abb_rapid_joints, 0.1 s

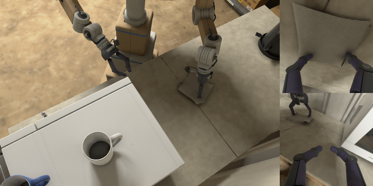R joints 13 16 -51 91 -18 -16 94, 379 53 963, 46 79 -41, 89 -38 26, 21, tips 0 -19 146, 0 18 146. L joints 2 9 16 101 -33 -97 8, 339 426 901, 10 25 -96, -99 14 -6, 90, tips 0 61 145, 0 -46 147. Torso joints 665. Camera 892 197 1837, -43 -6 -90, -24 97 5
T_ROB_R: MoveAbsJ [13.3,15.6,-50.6,90.9,-18.0,-16.4,93.7], vmax, fine, tool0;
T_ROB_R: g_MoveTo 20.6;
T_ROB_R: Set_thumb [0.0,-18.9,145.9];
T_ROB_R: Set_index [0.0,18.3,146.3];
T_ROB_L: MoveAbsJ [1.8,9.4,16.3,101.1,-32.5,-96.9,8.4], vmax, fine, tool0;
T_ROB_L: g_MoveTo 90.1;
T_ROB_L: Set_thumb [0.0,60.9,145.1];
T_ROB_L: Set_index [0.0,-45.7,146.8];
Set_torso [664.9];

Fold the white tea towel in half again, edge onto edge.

T_ROB_R: MoveAbsJ [13.4,15.6,-50.5,90.9,-18.1,-16.5,93.8], vmax, fine, tool0;
T_ROB_R: g_MoveTo 21.1;
T_ROB_R: Set_thumb [0.0,-19.2,145.9];
T_ROB_R: Set_index [0.0,19.2,146.3];
T_ROB_L: MoveAbsJ [2.3,9.9,15.6,100.0,-32.3,-96.4,8.9], vmax, fine, tool0;
T_ROB_L: g_MoveTo 113.0;
T_ROB_L: Set_thumb [0.0,67.9,143.1];
T_ROB_L: Set_index [0.0,-61.7,145.8];
